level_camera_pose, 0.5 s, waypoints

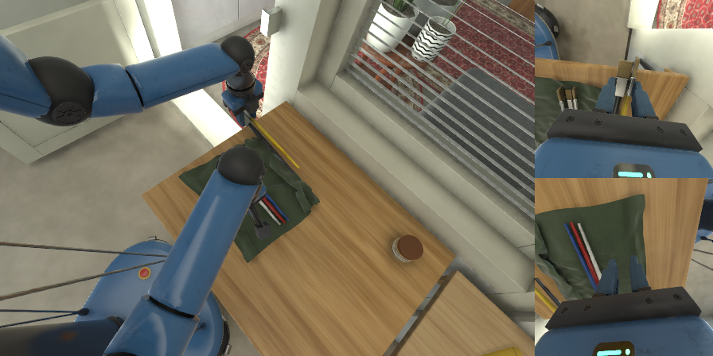R -5 610 202, 0 100 0, -76 0 -65, 23. L -1 619 490, 11 99 9, 75 -14 64, 30. Base. Camera 679, 9 90 43, 100 -9 0
R499653300500600500424500435023 L500655372511599509575486564030 B500500500

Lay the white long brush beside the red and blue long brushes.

R499656291500600500424500435023 L500655372511599509575486564021
